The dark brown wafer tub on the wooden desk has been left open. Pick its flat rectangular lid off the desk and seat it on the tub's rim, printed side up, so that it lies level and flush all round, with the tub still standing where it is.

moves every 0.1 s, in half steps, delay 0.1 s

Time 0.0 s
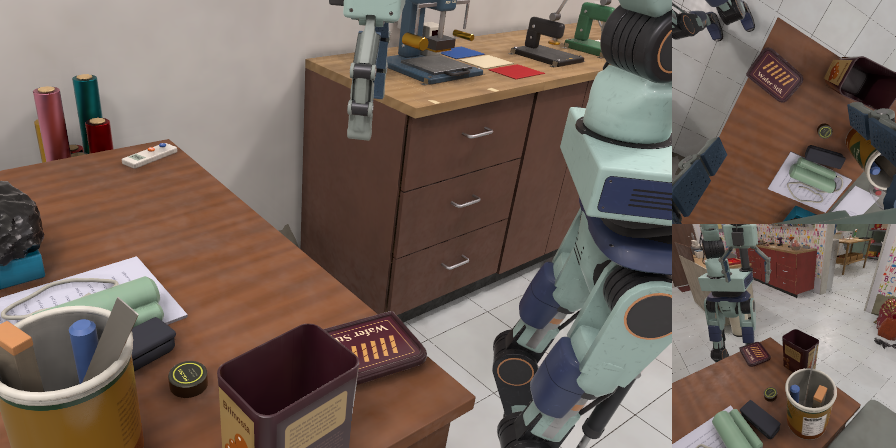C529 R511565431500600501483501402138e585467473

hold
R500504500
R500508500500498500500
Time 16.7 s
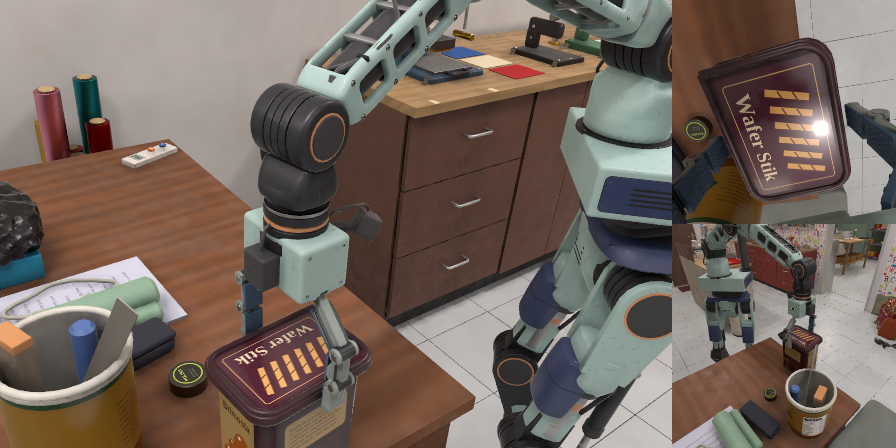C529 R492620381497600501565502424138e551516440

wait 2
R502498500
R502492500
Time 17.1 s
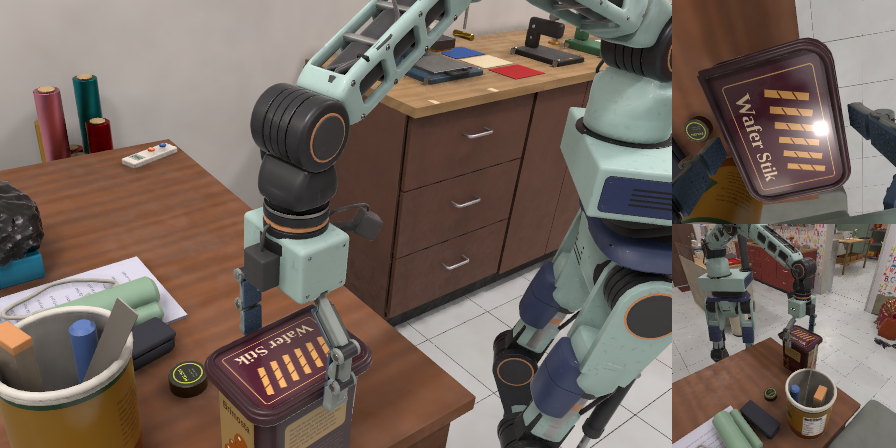C529 R492620381497600501565502424138e551516440

R500486498
R500476500
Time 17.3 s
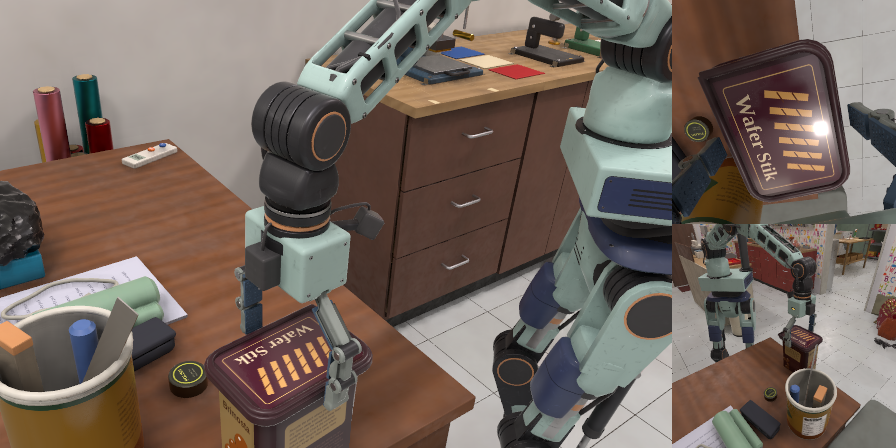C529 R492620381497600501565502424138e551516440

R500466500
R500454502
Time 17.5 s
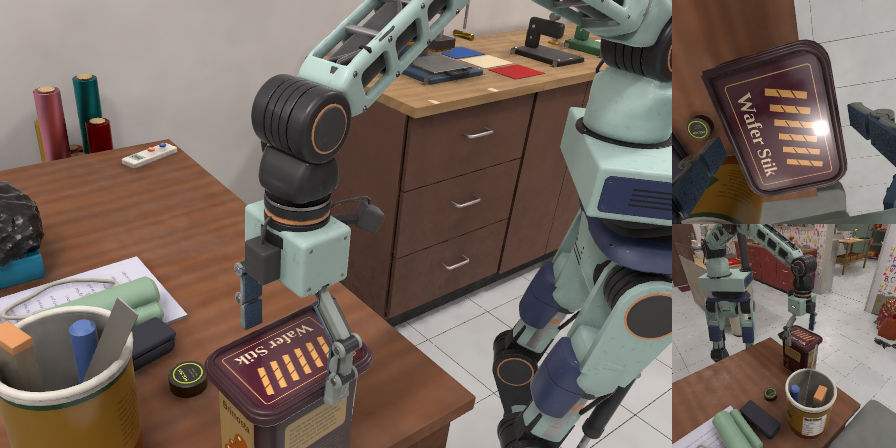C529 R492617381497600500565502424138e551514441

R502448504
R505444509e506468517
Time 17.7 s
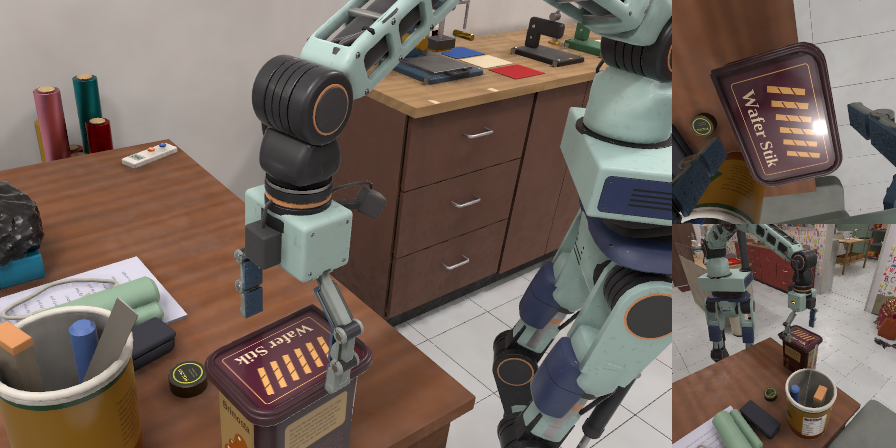C529 R492613381497600500565502424138e552512441

R509444513e508466519
R511444513e510466517
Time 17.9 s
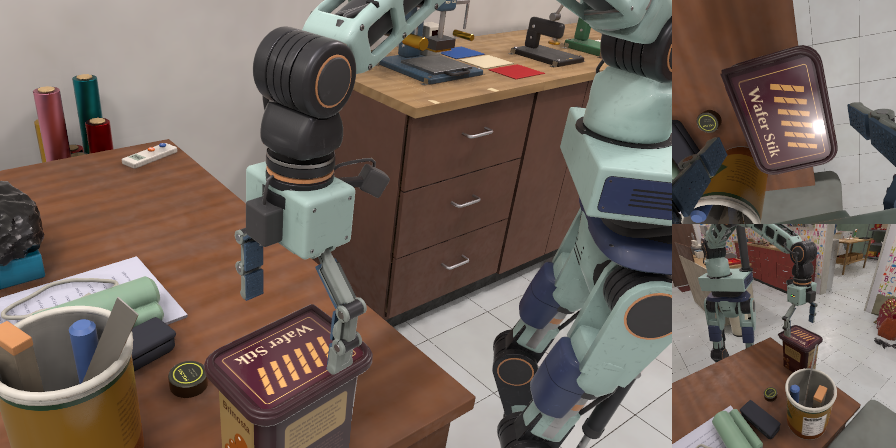C529 R493608381497600500565502424138e553508443

R513448511
R511454511
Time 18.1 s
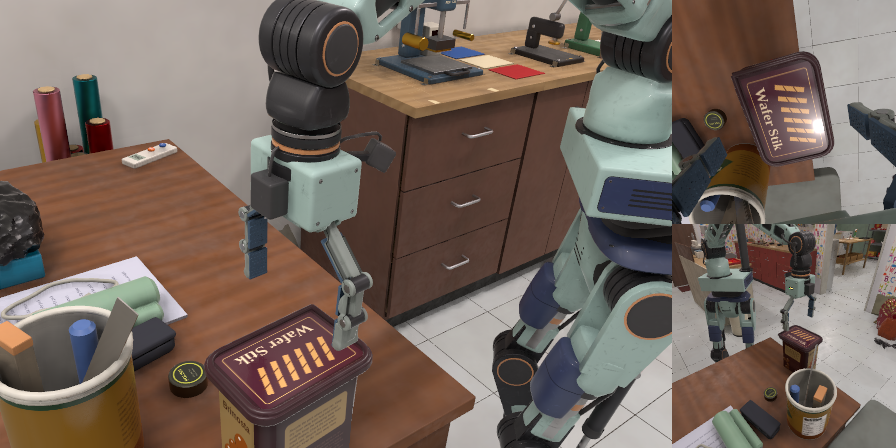C529 R494600383497600500565502424138e554504445

R511460511
R509472507
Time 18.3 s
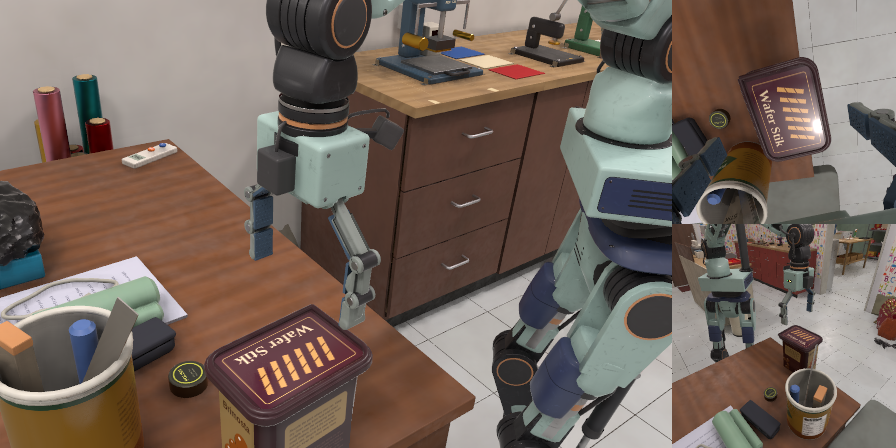C529 R495595384497600500565502424138e556501447

R506480503
hold
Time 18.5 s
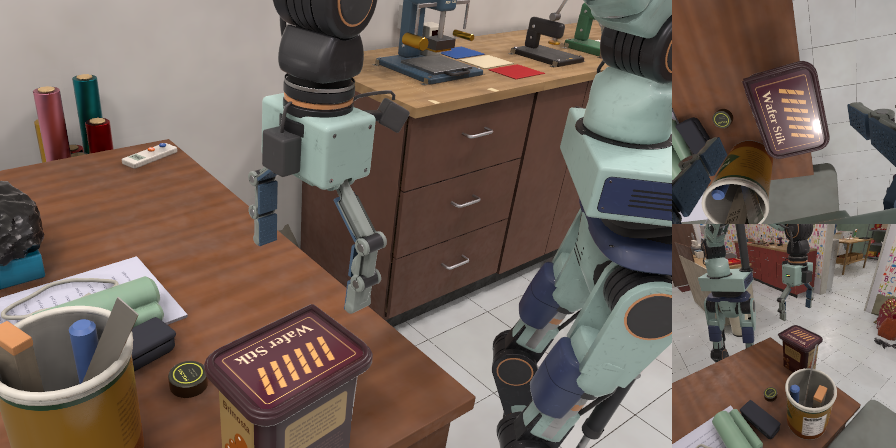C529 R496591385497600500565502424138e557498448

R500496500
hold
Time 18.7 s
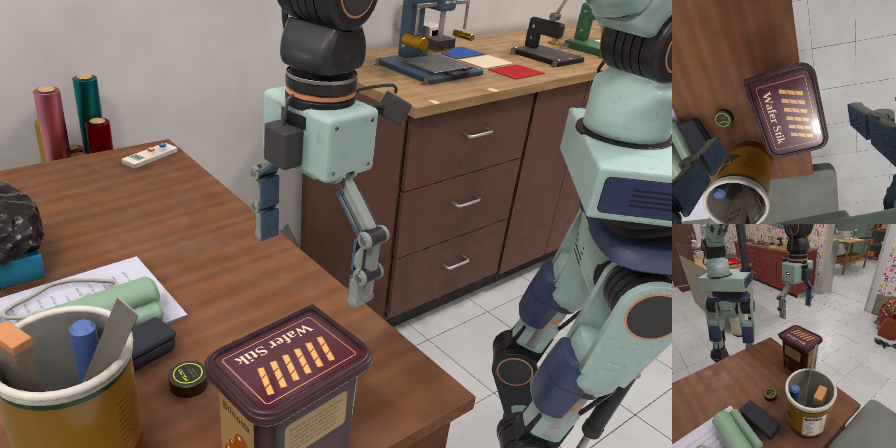C529 R497590385497600500565502424138e557498448

R500500500
hold
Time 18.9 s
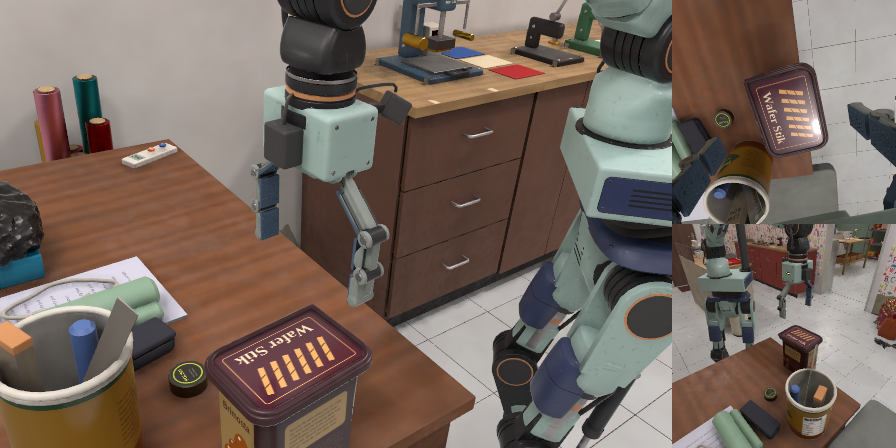C529 R497590385497600500565502424138e557498448

hold
hold
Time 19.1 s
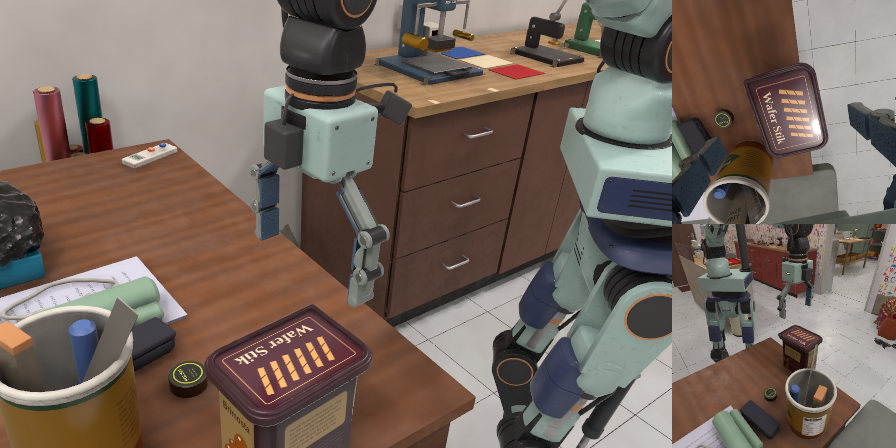C529 R497590385497600500565502424138e557498448

hold
hold
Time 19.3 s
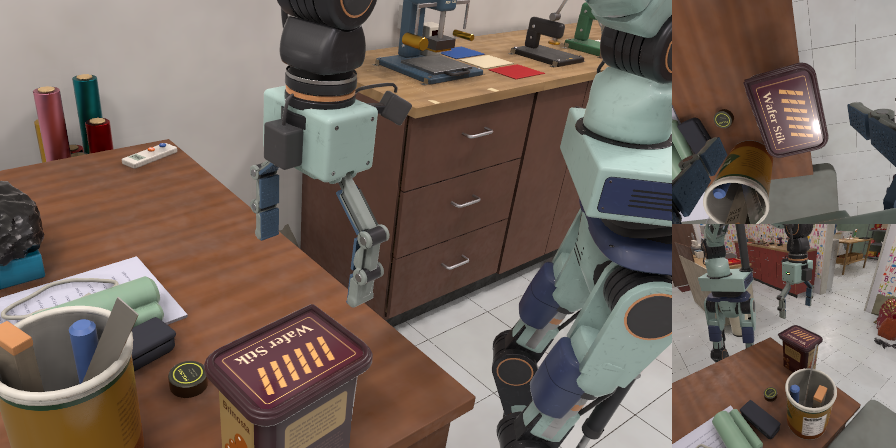C529 R497590385497600500565502424138e557498448

hold
hold
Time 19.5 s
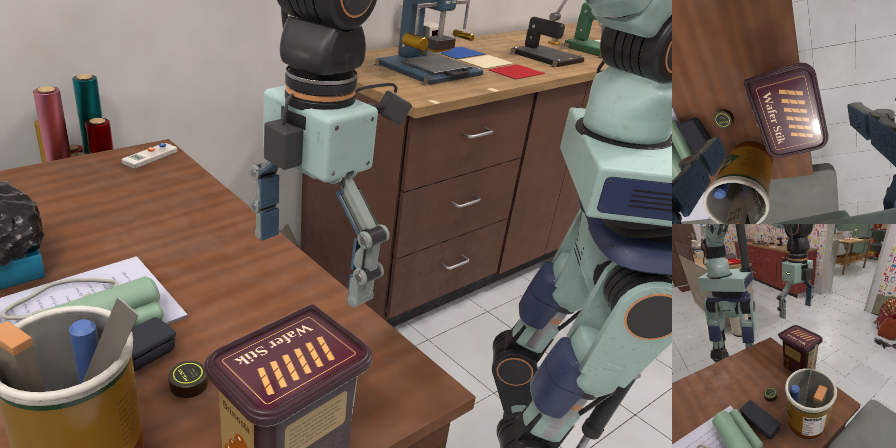C529 R497590385497600500565502424138e557498448

done
